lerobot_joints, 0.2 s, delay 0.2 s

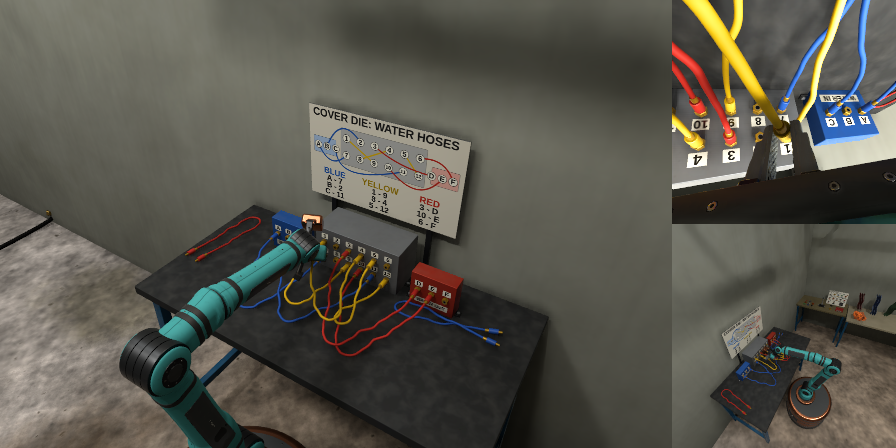R joints 19 -20 119 25 42 -35, 582 -116 155, 69 5 -72, -7 100 1, 16. Base. Camera -718 -495 1220, 80 19 -57, 22 -97 0
{"j1.pos": 19.3, "j2.pos": -20.1, "j3.pos": 118.7, "j4.pos": 24.5, "j5.pos": 42.5, "j6.pos": -35.4, "grip.pos": 15, "forward.pos": 0.0, "left.pos": 0.0, "turn_left.pos": 0.0}

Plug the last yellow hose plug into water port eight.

{"j1.pos": 12.6, "j2.pos": -15.0, "j3.pos": 120.9, "j4.pos": -7.5, "j5.pos": 28.6, "j6.pos": 10.3, "grip.pos": 0, "forward.pos": 0.0, "left.pos": 0.0, "turn_left.pos": 0.0}
